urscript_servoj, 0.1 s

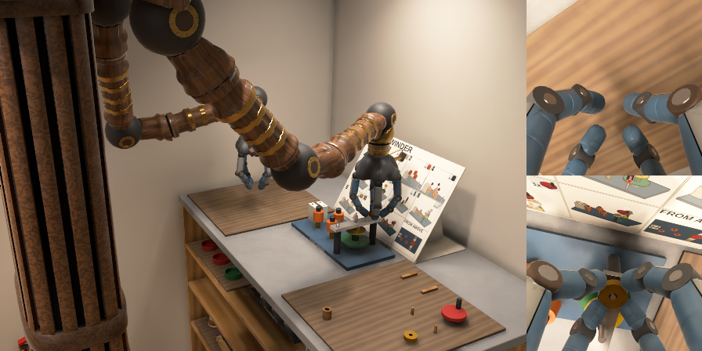R joints -9 36 -20 65 12 -99 150, 745 3 119, 0 0 -100, -54 -84 1, 28, tips 0 -25 178, 23 -1 178, 0 23 177, -24 0 178. L joints 85 29 -89 105 30 -104 26, 551 392 108, 0 0 -100, -97 -25 0, 33, tips 0 26 178, 27 0 179, 0 -26 178, -27 0 179. Torso joints 604. Base. Camera -221 -1219 826, 41 83 -36, 89 -45 -1
servoj([-0.1557, 0.6292, -0.3554, 1.1259, 0.2062, -1.7224, 2.6172]) # right
rq_move(219) # right
set_thumb([0.000, -0.025, 0.178]) # right
set_index([0.023, -0.001, 0.178]) # right
set_middle([0.000, 0.023, 0.177]) # right
set_ring([-0.024, 0.000, 0.178]) # right
servoj([1.4817, 0.5015, -1.5505, 1.8353, 0.5165, -1.8088, 0.4543]) # left
rq_move(212) # left
set_thumb([0.000, 0.026, 0.178]) # left
set_index([0.027, 0.000, 0.179]) # left
set_middle([0.000, -0.026, 0.178]) # left
set_ring([-0.027, 0.000, 0.179]) # left
set_torso([0.604])
set_base([0.000, 0.000, 0.0000])

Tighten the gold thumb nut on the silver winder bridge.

servoj([-0.1557, 0.6329, -0.3587, 1.1249, 0.2087, -1.7258, 2.6025]) # right
rq_move(210) # right
set_thumb([0.000, -0.029, 0.177]) # right
set_index([0.028, 0.000, 0.177]) # right
set_middle([0.000, 0.028, 0.177]) # right
set_ring([-0.029, 0.000, 0.177]) # right
set_index([0.027, 0.000, 0.180]) # left
set_ring([-0.026, 0.000, 0.179]) # left
set_base([0.000, 0.000, -0.0001])
